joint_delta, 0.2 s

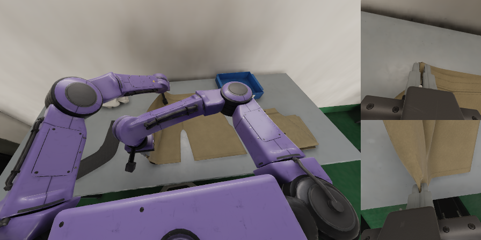R joints 89 1 88 106 -59 -106 140, 303 110 922, 0 1 -100, -3 -100 -1, 4. L joints 108 -4 39 64 -83 -41 90, 712 16 899, 66 -2 -75, -3 -100 0, 8. Torso joints 736. Base. Head -9 57. Camera 119 -11 1438, 53 -8 -84, -15 -99 0

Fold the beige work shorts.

R540549526550559478511496 L505493518496496484506497 B500500500
